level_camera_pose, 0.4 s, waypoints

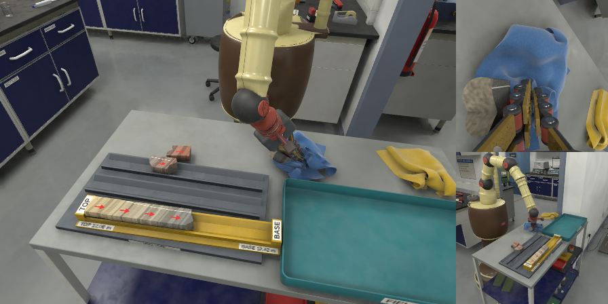R 219 551 613, 58 76 28, 68 -64 34, 2. Base. Camera 583, 2 67 74, 100 -3 0
R555638403558576528568436534002 B500500500

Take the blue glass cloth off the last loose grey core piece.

R556638404567567533560425530000
